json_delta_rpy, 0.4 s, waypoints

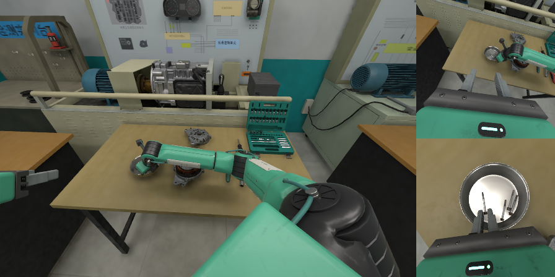R 720 -182 36, 48 11 -87, 24 -97 1, 10. L 550 73 363, 59 -50 -64, -65 -76 0, 44. Camera 120 -58 653, 59 -53 -62, -67 -75 0

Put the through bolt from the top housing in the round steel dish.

{"right": {"position": {"x": 9.8, "y": 4.8, "z": 0.3}, "rotation": {"roll": -1.0, "pitch": 4.2, "yaw": 0.1}, "grip": 0.08}, "left": {"position": {"x": -0.4, "y": -0.6, "z": -0.1}}}
